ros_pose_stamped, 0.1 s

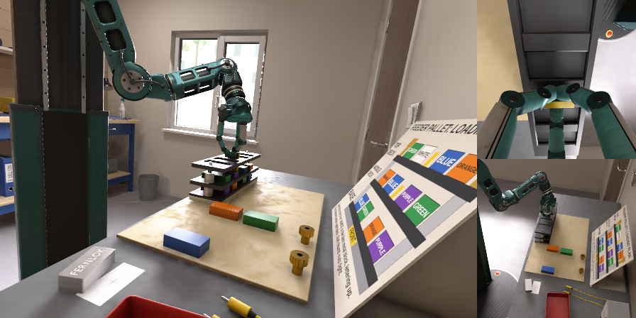R 279 347 124, -3 2 -100, -99 11 3, 5, tips 0 -6 151, 5 3 151, -17 10 152. Base. Camera 799 -158 235, -69 71 -17, 70 71 10
pose: {position: {x: 0.2790, y: 0.3468, z: 0.1237}, orientation: {x: 0.667, y: -0.745, z: -0.017, w: 0.004}}
gripper: {position: 0.0050}
thumb: {thumb_x: 0.0000, thumb_y: -0.0065, thumb_z: 0.1513}
index: {index_x: 0.0055, index_y: 0.0032, index_z: 0.1509}
middle: {middle_x: -0.0170, middle_y: 0.0098, middle_z: 0.1519}
base: {forward: 0.0000, left: 0.0000, turn_left: 0.000}

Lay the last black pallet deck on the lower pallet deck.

pose: {position: {x: 0.2786, y: 0.3456, z: 0.1156}, orientation: {x: 0.667, y: -0.745, z: -0.018, w: 0.004}}
gripper: {position: 0.0123}
thumb: {thumb_x: 0.0000, thumb_y: 0.0123, thumb_z: 0.1393}
index: {index_x: -0.0183, index_y: -0.0107, index_z: 0.1321}
middle: {middle_x: 0.0088, middle_y: -0.0050, middle_z: 0.1350}
base: {forward: -0.0001, left: 0.0000, turn_left: 0.000}
